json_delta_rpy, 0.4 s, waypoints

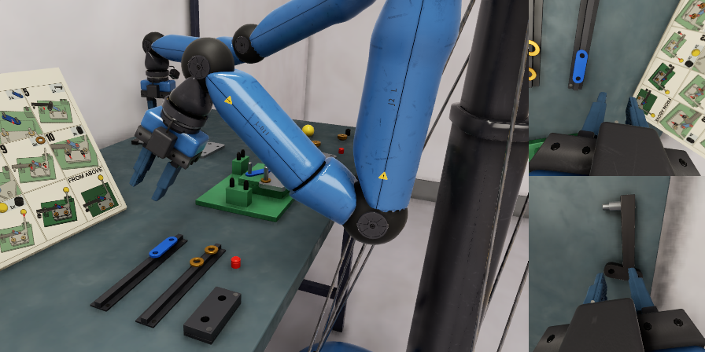R 689 -407 51, 0 0 -100, 100 -4 0, 36. L 447 197 107, 47 0 -88, 88 -9 47, 33. Base. Camera 158 782 379, 15 -92 -37, -98 -17 3

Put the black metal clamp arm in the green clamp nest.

{"right": {"position": {"x": 26.4, "y": 27.0, "z": 17.6}, "rotation": {"roll": 0.0, "pitch": 0.1, "yaw": -6.8}}, "left": {"position": {"x": 0.3, "y": 0.0, "z": -1.4}}, "base": {"forward": 0.2, "left": -0.1, "turn_left": 0.0}}
